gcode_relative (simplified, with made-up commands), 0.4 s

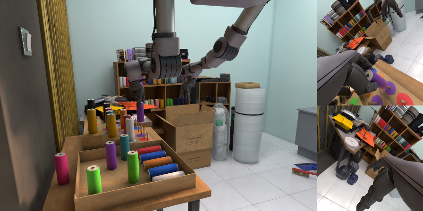R 624 -129 184, 0 0 -100, 100 0 0, 96, tips 15 -12 123, 26 105 124, 5 106 125, -16 106 122, -40 102 103. L 475 209 196, 0 0 -100, -93 37 0, 31, tips 15 -23 124, 22 -68 125, 5 -70 125, -12 -43 56, -28 -40 51. Base. Camera -616 455 420, 93 -30 -20, -31 -95 -2

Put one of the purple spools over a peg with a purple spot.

T2 G91 G1 X-0.8 Y-1.4 Z-25.8 A0.0 B0.0 C0.0 S16.6
